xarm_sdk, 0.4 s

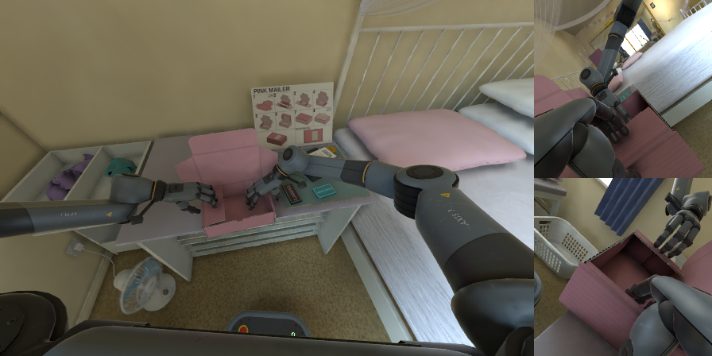R 532 35 775, 0 5 -100, -36 93 4, 96, tips 18 -9 122, 29 106 123, 6 107 124, -18 107 121. L 450 234 846, 12 -36 -93, -27 89 -38, 47, tips 17 -15 123, 26 -79 125, 6 -79 125, -15 -78 121. Base. Head 3 48. Camera 126 4 1366, 67 3 -74, 5 -100 0
right.set_servo_cartesian([531.6, 35.1, 775.2, 177.5, 1.0, -159.0])
right.set_gripper_position(850)
right.move_thumb(17.5, -9.1, 121.7)
right.move_index(29.1, 106.2, 123.4)
right.move_middle(5.6, 107.2, 124.2)
right.move_ring(-18.0, 106.9, 121.2)
left.set_servo_cartesian([450.3, 234.0, 845.8, -157.9, 0.3, -162.7])
left.set_gripper_position(418)
left.move_thumb(17.1, -15.0, 123.4)
left.move_index(26.4, -78.6, 124.7)
left.move_middle(5.6, -78.9, 124.8)
left.move_ring(-15.4, -78.5, 121.2)
base.move(0.0, 0.0, 0.0)
head.move(3.0, 48.1)

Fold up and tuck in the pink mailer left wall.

right.set_servo_cartesian([528.9, 30.2, 759.4, 179.8, 0.0, -158.3])
right.set_gripper_position(749)
right.move_thumb(18.3, -8.0, 121.6)
right.move_index(29.3, 105.5, 123.9)
right.move_middle(4.6, 95.7, 126.7)
right.move_ring(-18.4, 107.4, 121.2)
left.set_servo_cartesian([452.4, 233.1, 837.2, -159.7, 0.1, -162.7])
left.set_gripper_position(417)
left.move_thumb(16.6, -15.0, 124.2)
left.move_index(26.7, -79.2, 124.7)
left.move_middle(5.6, -78.0, 124.6)
left.move_ring(-15.8, -78.3, 121.2)
head.move(3.2, 48.0)
